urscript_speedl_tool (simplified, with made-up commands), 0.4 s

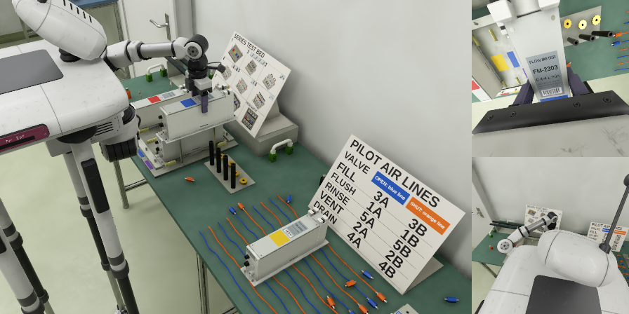R -125 812 1277, 0 100 0, 53 0 -85, 58. Base. Camera 1082, 0 64 77, 100 -1 0

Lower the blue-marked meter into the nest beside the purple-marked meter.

speedl(in_tool([0.004, -0.261, -0.002, -0.01, -0.01, 0.00]), a=5)
rq_move(144)
set_base([0.000, 0.000, 0.000])
